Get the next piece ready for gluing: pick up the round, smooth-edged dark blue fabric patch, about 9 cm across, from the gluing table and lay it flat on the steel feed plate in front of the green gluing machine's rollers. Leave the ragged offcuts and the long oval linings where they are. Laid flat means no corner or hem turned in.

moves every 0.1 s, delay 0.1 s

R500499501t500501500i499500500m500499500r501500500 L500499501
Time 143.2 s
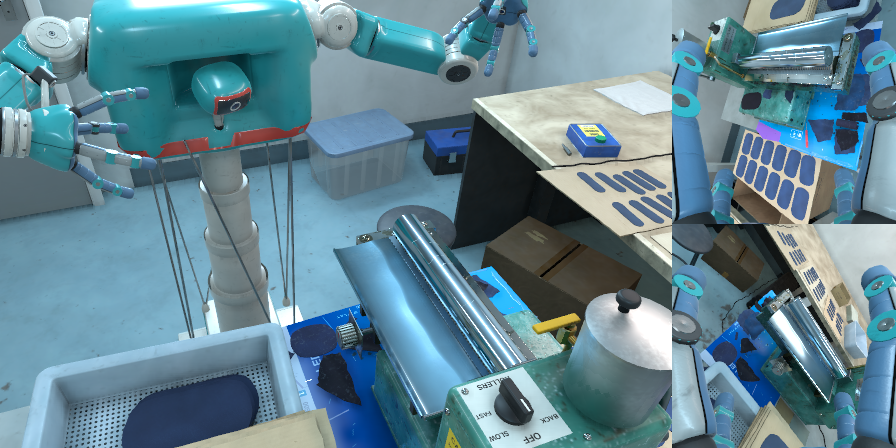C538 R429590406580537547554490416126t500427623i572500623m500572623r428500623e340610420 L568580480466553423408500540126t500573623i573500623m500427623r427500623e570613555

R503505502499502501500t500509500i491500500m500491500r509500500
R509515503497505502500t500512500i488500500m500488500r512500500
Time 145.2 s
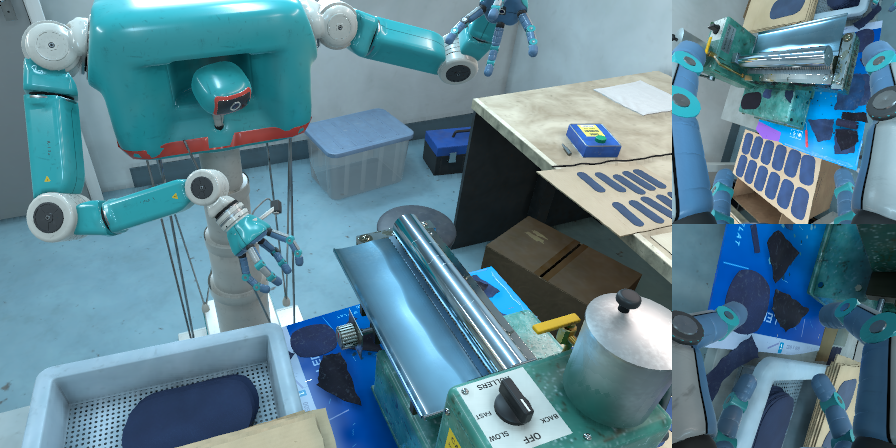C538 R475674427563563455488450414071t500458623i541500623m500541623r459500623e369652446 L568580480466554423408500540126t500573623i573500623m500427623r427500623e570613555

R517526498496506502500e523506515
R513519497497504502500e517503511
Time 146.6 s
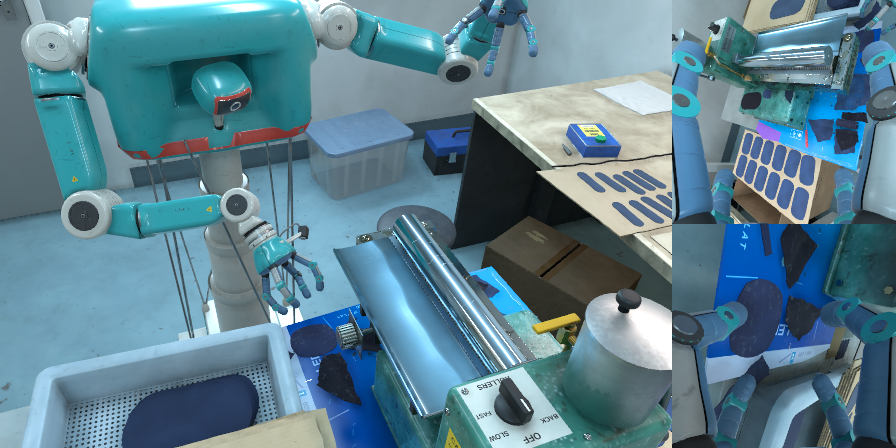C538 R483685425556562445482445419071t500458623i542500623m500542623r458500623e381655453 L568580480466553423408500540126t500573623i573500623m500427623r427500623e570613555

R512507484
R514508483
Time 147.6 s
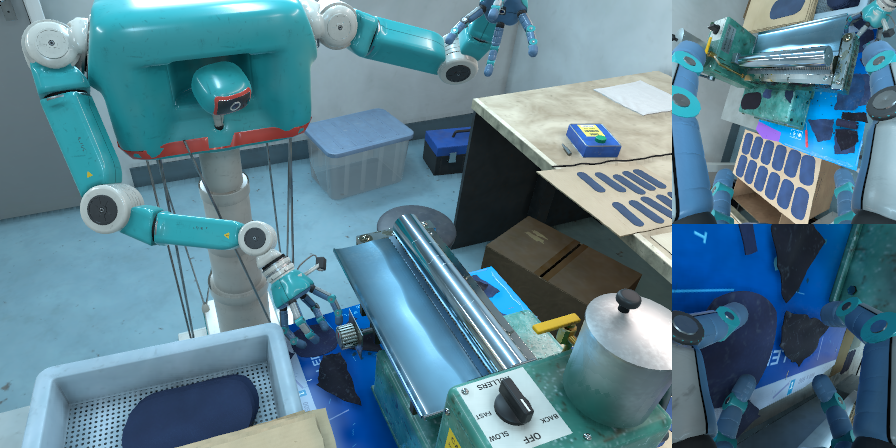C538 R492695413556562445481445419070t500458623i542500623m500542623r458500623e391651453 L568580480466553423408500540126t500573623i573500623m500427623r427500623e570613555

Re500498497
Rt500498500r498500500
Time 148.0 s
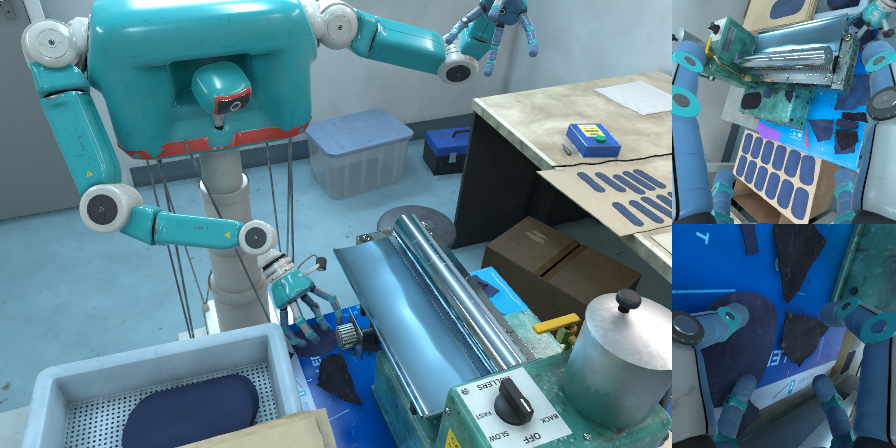C538 R492696413556562445482445419070t500459623i542500623m500542623r459500623e392651452 L568580480466553423408500540126t500573623i573500623m500427623r427500623e570613555

R499502500r497500500
R499504500
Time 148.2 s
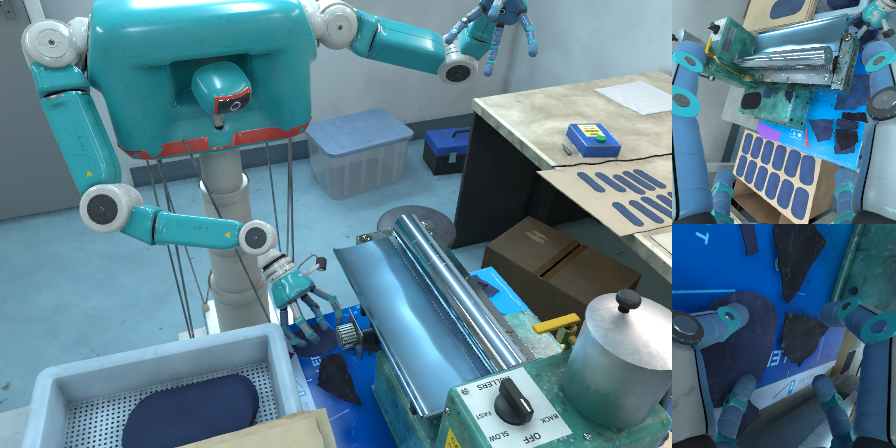C538 R492696413556562445482445419070t500459623i542500623m500542623r459500623e392651452 L568580480466553423408500540126t500573623i573500623m500427623r427500623e570613555

Rr497500501
Rt500496501
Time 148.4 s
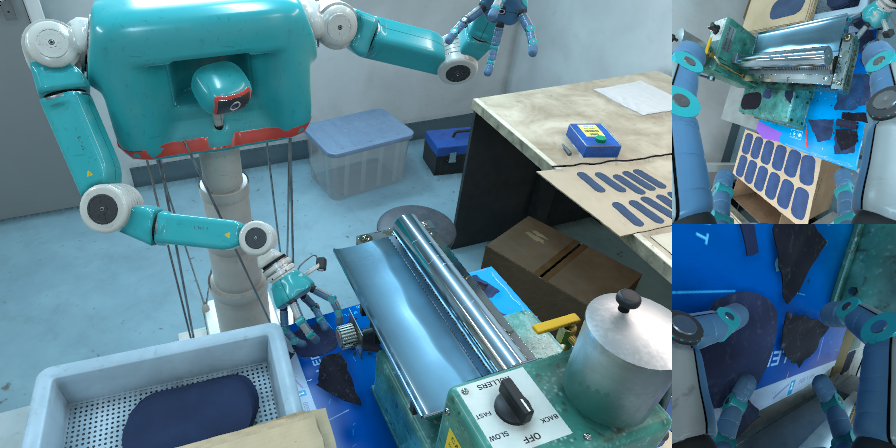C538 R492696413556562445482444419070t500459623i542500623m500542623r459500623e392651452 L568580481466553423408500540126t500573623i573500623m500427623r427500623e570613555

Rr496500501
Rt500495501
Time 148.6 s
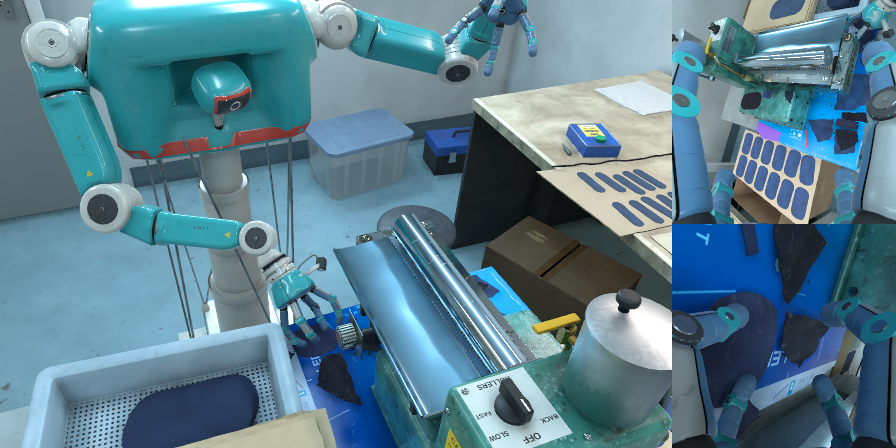C538 R492696413556562445482444419070t500459623i542500623m500542623r459500623e392651452 L568580481466553423408500540126t500573623i573500623m500427623r427500623e570613555

Rt500502501i496500500m500496500r503500501
R498505500t500511500i488500500m500488500r511500500
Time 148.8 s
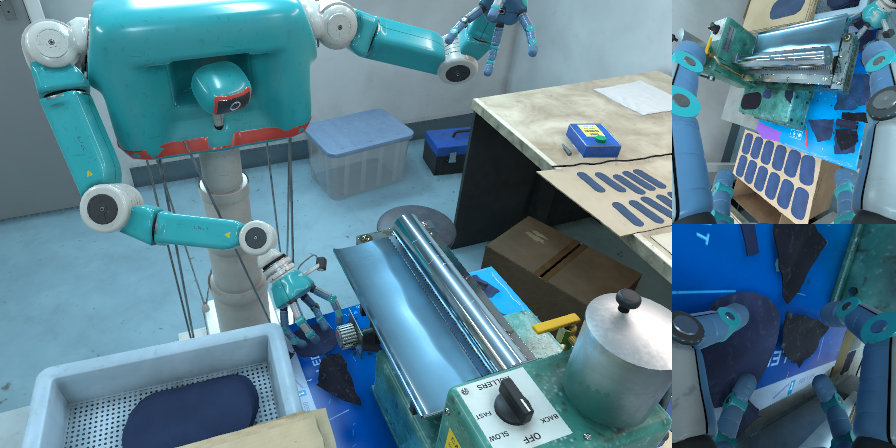C538 R492696413556562445482445419070t500459623i542500623m500542623r459500623e392651452 L568580481466553423408500540126t500573623i573500623m500427623r427500623e570613555

R498505501t500512500r512500500
R498504501t500512500i488500500m500488500r512500500
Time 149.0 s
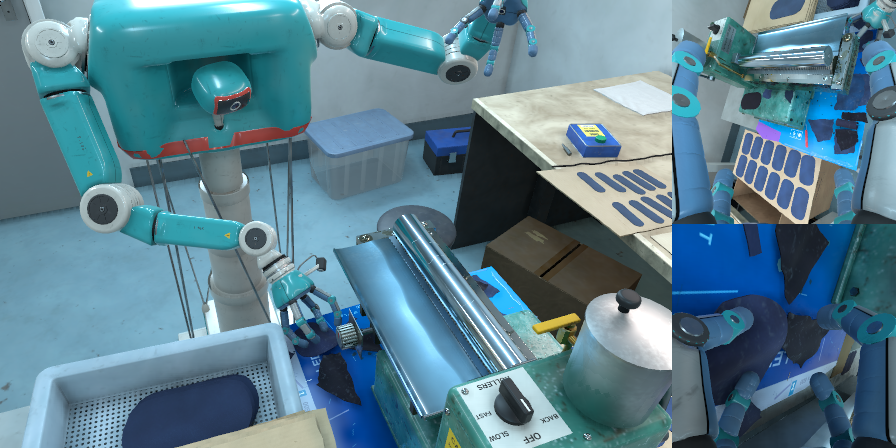C538 R491696413556562445482445419058t500465623i537500623m500537623r465500623e392651452 L568580480466553423408500540126t500573623i573500623m500427623r427500623e570613555

Rt500505500i495500500m500495500r505500500
R498500501t500504500i495500500m500495500r504500500
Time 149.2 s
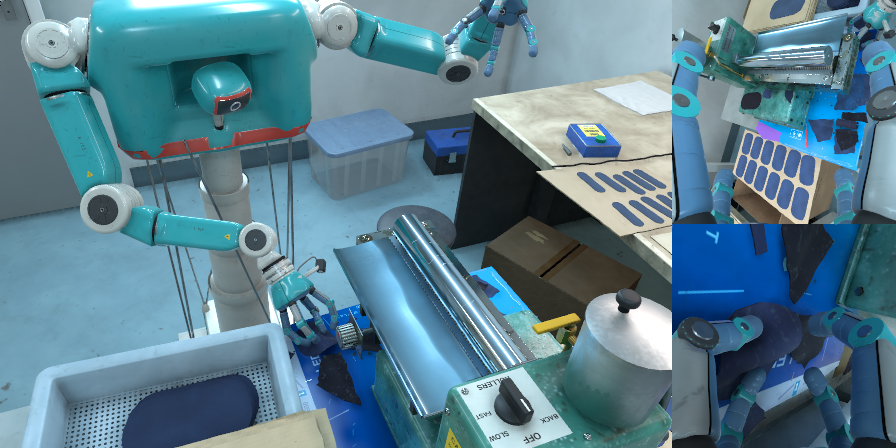C538 R491697413556563445482445419045t500472623i530500623m500530623r472500623e391651452 L568580480466553423408500540126t500573623i573500623m500427623r427500623e570613555

R498500502i497500499m500497499
Rt500506499i492500498m500492498r508500498
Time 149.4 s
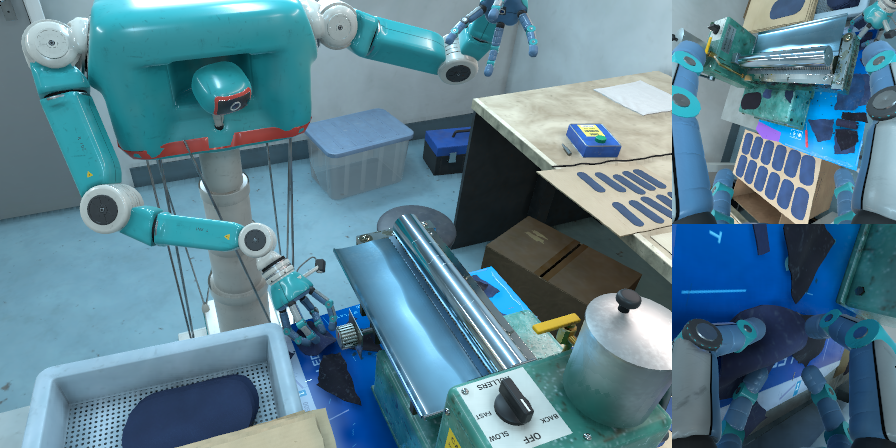C538 R491697413556562445482445419042t500474623i528500623m500528623r473500623e391651453 L568580480466553423408500540126t500573623i573500623m500427623r427500623e570613555

R499500501t500509497i487500496m500487496r512500496
R499500501t500509496i487500495m500487495r513500495
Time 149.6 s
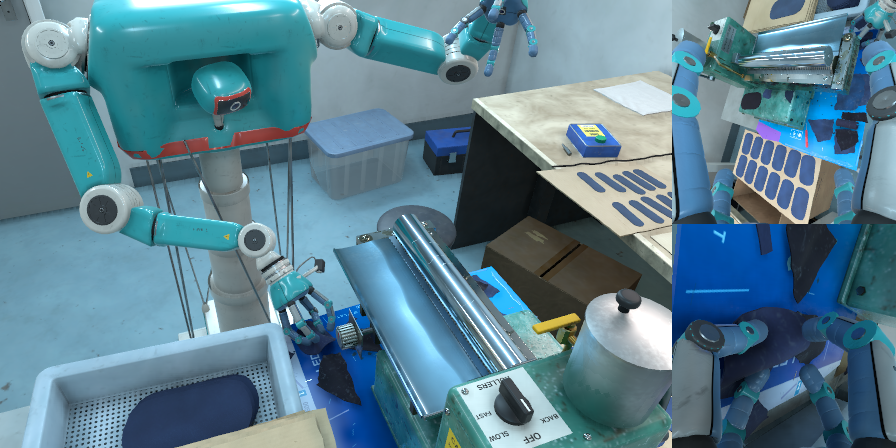C538 R491698413556562445482445419035t500476623i525500622m500525622r476500622e391651453 L568580480466553423408500540126t500573623i573500623m500427623r427500623e570613555

R499500501t500506498i492500497m500492497r508500497
R499500502t500501500i499500500m500499500r502500500
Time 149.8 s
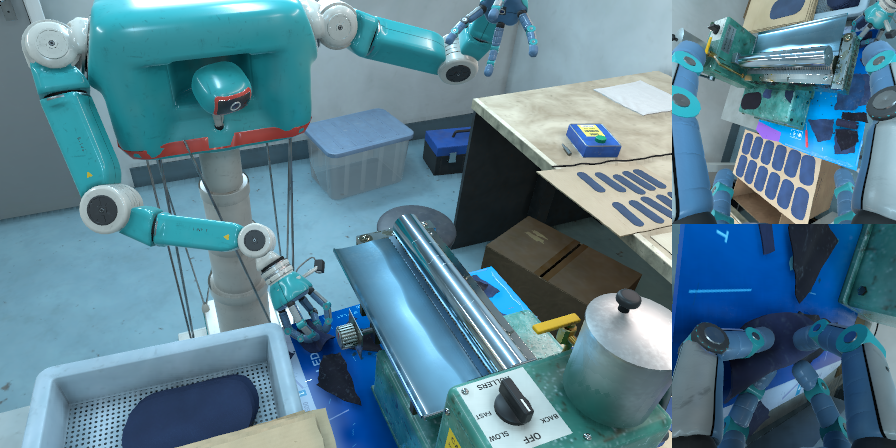C538 R490698414556562445482445419021t500482620i517500619m500517619r484500619e391652453 L568580480466553423408500540126t500573623i573500623m500427623r427500623e570613555

R498500502t500498502i503500502m500503502r497500502
Ri504500503m500504503r496500503
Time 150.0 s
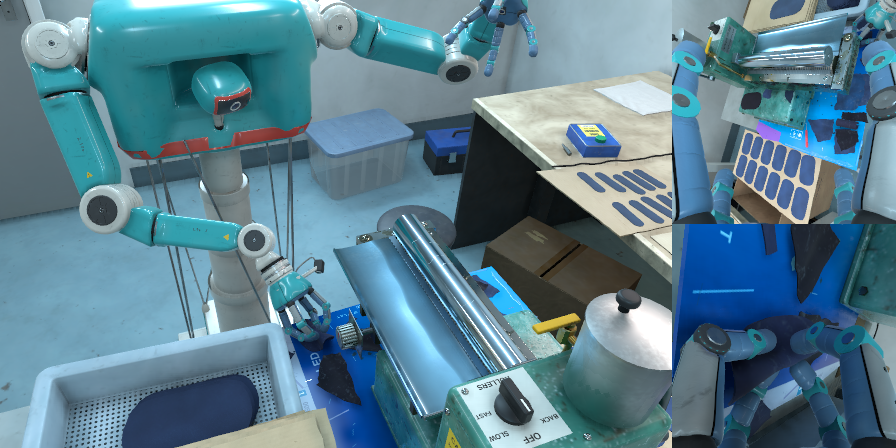C538 R490698414556562445482445419020t500483620i516500619m500516619r485500619e391652453 L568580480466553423408500540126t500573623i573500623m500427623r427500623e570613555

R499500501i504500502m500504502r496500502
R499500501t500499501i503500502m500503502
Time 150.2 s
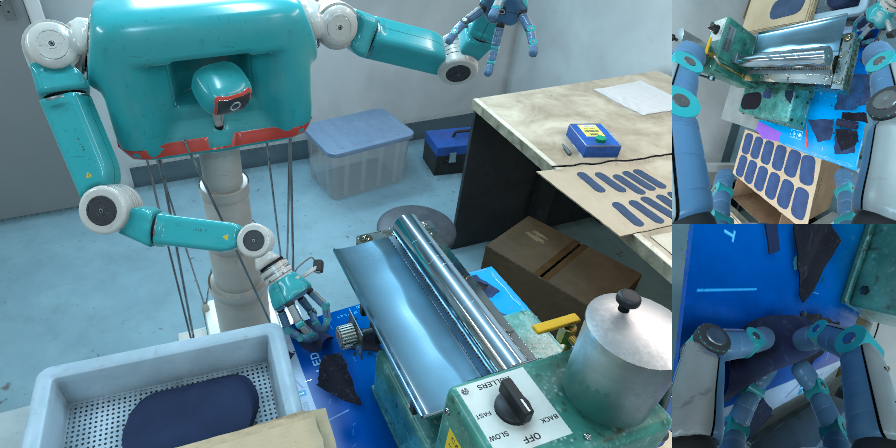C538 R490698414556562445482445419024t500481622i518500621m500518621r483500621e390652453 L568580480466553423408500540126t500573623i573500623m500427623r427500623e570613555

Rr498500501
R499496501t500499501i502500501m500502501
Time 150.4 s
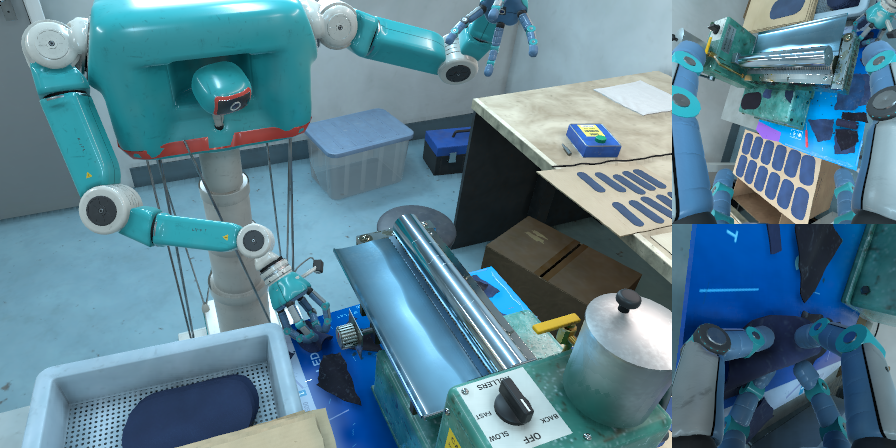C538 R490699414556562445482445419026t500481622i520500622m500520622r482500621e390652453 L568580480466553423408500540126t500573623i573500623m500427623r427500623e570613555

R499491501
R498483500
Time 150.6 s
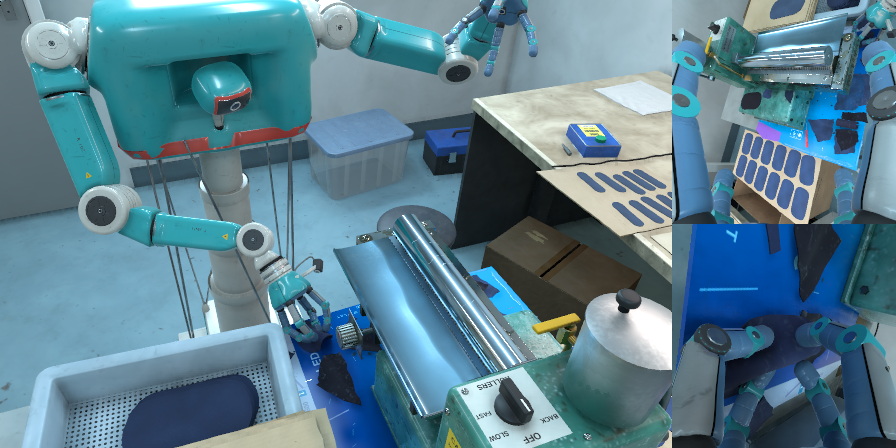C538 R490698414556562445482445419027t500480623i521500622m500521622r481500622e390652453 L568580480466553423408500540126t500573623i573500623m500427623r427500623e570613555

R497476499
R497473499e494495490
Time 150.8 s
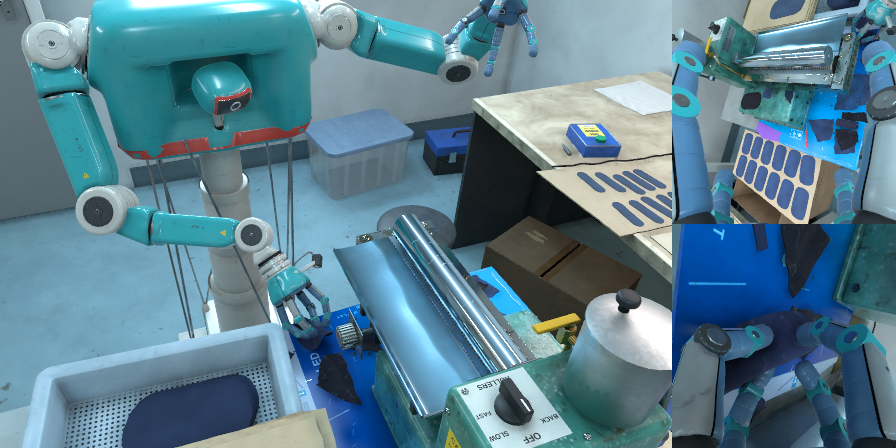C538 R489694414556562445482445419028t500480623i521500622m500521622r481500622e389652453 L568580480466553423408500540126t500573623i573500623m500427623r427500623e570613555

R498473499e496495489
R498478499e497496492
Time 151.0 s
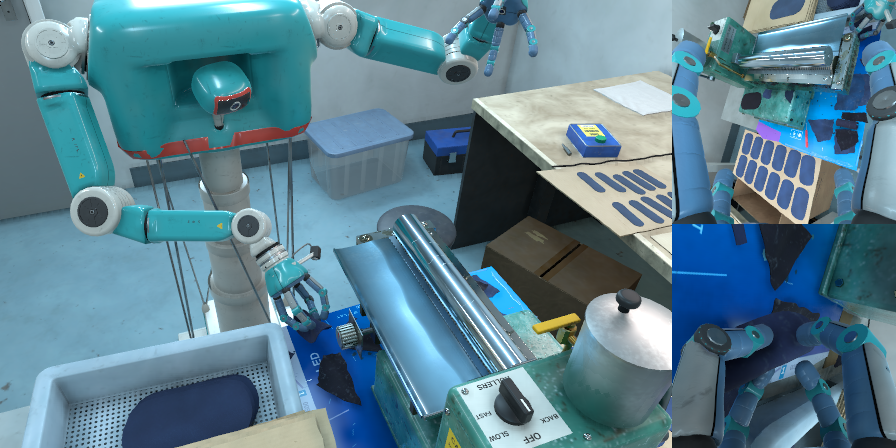C538 R489688414556562445482445419028t500480623i521500622m500521622r481500622e388651451 L568580480466553423408500540126t500573623i573500623m500427623r427500623e570613555

R498484500
R499491500r499500500
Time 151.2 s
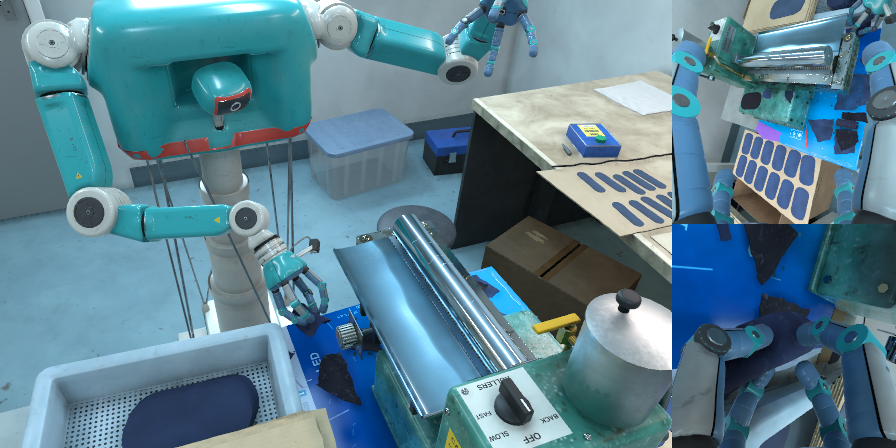C538 R488684414556562445482445419028t500480623i521500622m500521622r481500622e387650449 L568580480466553423408500540126t500573623i573500623m500427623r427500623e570614555

hold
hold
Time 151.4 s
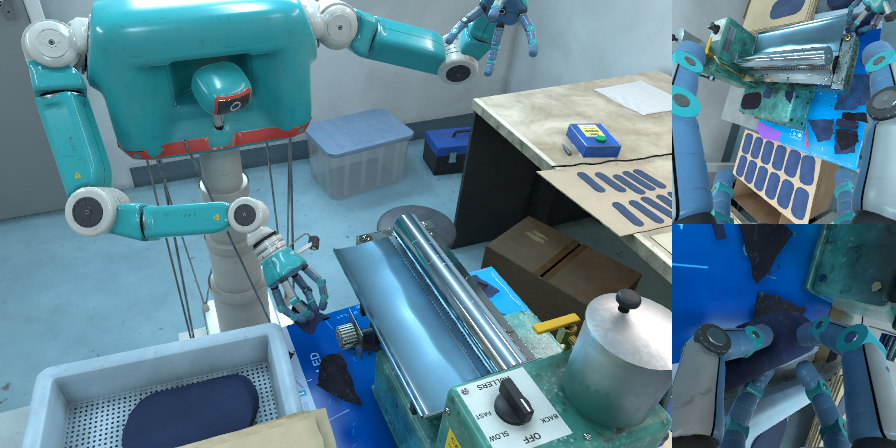C538 R488683414556562445482445419028t500480623i521500622m500521622r480500622e387650448 L568580480466553423408500540126t500573623i573500623m500427623r427500623e570613555

hold
hold
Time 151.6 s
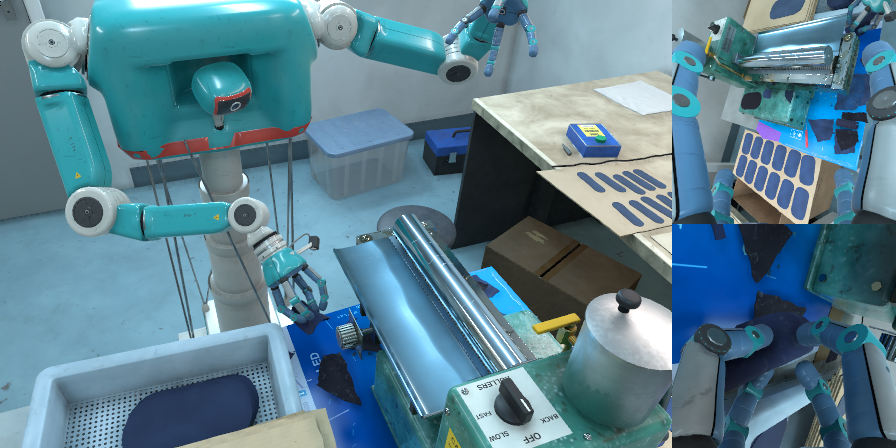C538 R488683414556562445482445419028t500480623i521500622m500521622r480500622e387650448 L568580480466553423408500540126t500573623i573500623m500427623r427500623e570613555

hold
R499488498500498499500
